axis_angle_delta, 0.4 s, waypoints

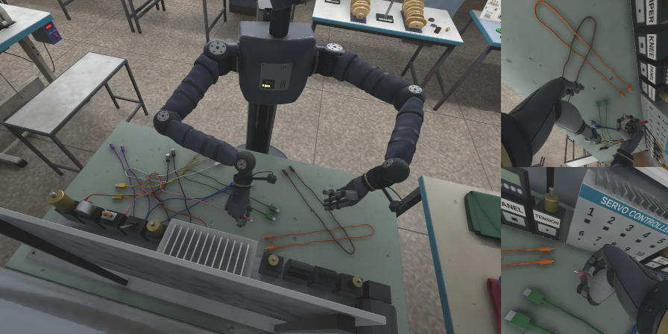R 622 -131 47, 13 23 -97, 87 -48 0, 0, tips 18 35 107, 19 55 108, 7 45 62, -10 43 55, -22 42 50. L 606 138 153, -5 -94 -34, -2 -34 94, 96, tips 15 12 123, 21 -106 124, 4 -106 125, -13 -107 122, -28 -104 102. Base. Camera 954 -179 862, -57 8 -82, 6 100 5

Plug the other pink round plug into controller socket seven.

right position: 1.1 1.9 -0.1; rotation: -0.01 0.02 -1.00 8.2; gripper: 0.0; thumb: 0.3 1.8 -1.0; index: 0.4 -1.6 -1.0; middle: 0.0 0.0 0.0; ring: 0.0 0.0 0.0; little: 0.0 0.0 0.0
left thumb: 0.0 0.0 0.0; middle: 0.0 0.0 0.0
base: 0.0 0.0 0.0
